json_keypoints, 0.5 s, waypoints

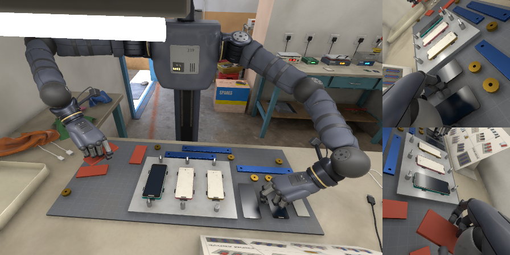R 493 -247 100, 0 0 -100, 52 85 0, 26, tips 16 19 107, 16 75 107, 7 45 63, -10 43 56, -22 42 51. L 575 321 28, 0 0 -100, 1 100 0, 53, tips 15 -13 124, 24 -81 126, 6 -81 125, -10 -40 66, -21 -39 60. Base. Camera 899 58 533, -80 -2 -60, -4 100 2
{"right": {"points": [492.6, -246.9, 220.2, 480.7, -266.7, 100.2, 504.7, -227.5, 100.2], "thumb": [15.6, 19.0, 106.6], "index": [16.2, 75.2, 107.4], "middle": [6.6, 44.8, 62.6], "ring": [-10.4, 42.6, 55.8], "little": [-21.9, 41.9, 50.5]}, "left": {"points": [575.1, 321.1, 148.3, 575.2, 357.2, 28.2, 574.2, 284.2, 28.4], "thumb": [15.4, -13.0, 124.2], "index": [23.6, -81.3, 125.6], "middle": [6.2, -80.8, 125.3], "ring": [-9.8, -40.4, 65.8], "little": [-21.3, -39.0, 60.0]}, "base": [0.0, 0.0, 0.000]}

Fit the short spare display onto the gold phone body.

{"right": {"points": [492.7, -247.0, 220.2, 484.7, -260.3, 100.2, 500.8, -234.1, 100.2], "thumb": [15.7, 24.4, 105.4], "index": [16.3, 69.1, 106.1], "middle": [6.7, 44.5, 63.2], "ring": [-10.1, 42.4, 56.1], "little": [-21.3, 41.5, 50.8]}, "left": {"points": [575.3, 321.1, 148.5, 575.3, 349.0, 28.4, 574.5, 292.5, 28.6], "thumb": [15.5, -20.4, 124.3], "index": [23.6, -71.0, 125.7], "middle": [6.2, -71.6, 125.4], "ring": [-9.8, -40.5, 65.5], "little": [-21.2, -39.5, 59.5]}}
